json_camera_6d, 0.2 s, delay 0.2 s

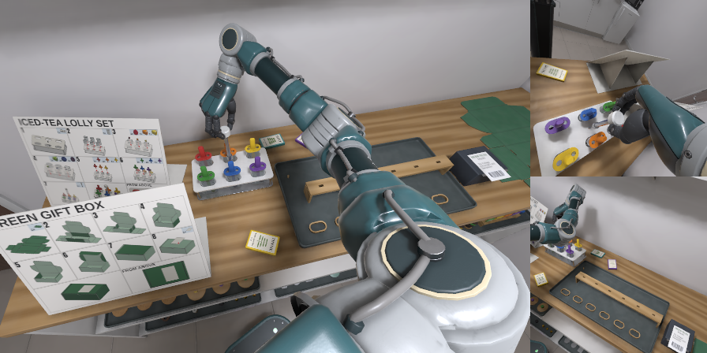R -116 -132 670, -1 57 82, -60 66 -46, 23, tips 15 27 124, 23 65 125, 6 66 125, -10 43 56, -22 42 51. Base. Head -34 54. Camera 1591, 0 -58 -82
{"arm": {"position": [-0.116, -0.132, 0.670], "rotation": [0.801, 0.496, -0.335, -0.599, 0.657, -0.458], "gripper": 0.023, "thumb": [0.015, 0.027, 0.124], "index": [0.023, 0.065, 0.125], "middle": [0.006, 0.066, 0.125], "ring": [-0.010, 0.043, 0.056], "little": [-0.022, 0.042, 0.051]}, "base": [0.000, 0.000, 0.000], "head": [-0.601, 0.950]}

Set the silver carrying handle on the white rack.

{"arm": {"position": [-0.117, -0.121, 0.686], "rotation": [0.800, 0.497, -0.336, -0.600, 0.656, -0.458], "gripper": 0.008, "thumb": [0.018, 0.050, 0.116], "index": [0.022, 0.054, 0.122], "middle": [0.006, 0.054, 0.120], "ring": [-0.010, 0.043, 0.056], "little": [-0.021, 0.042, 0.050]}, "base": [0.000, 0.000, 0.000], "head": [-0.601, 0.950]}
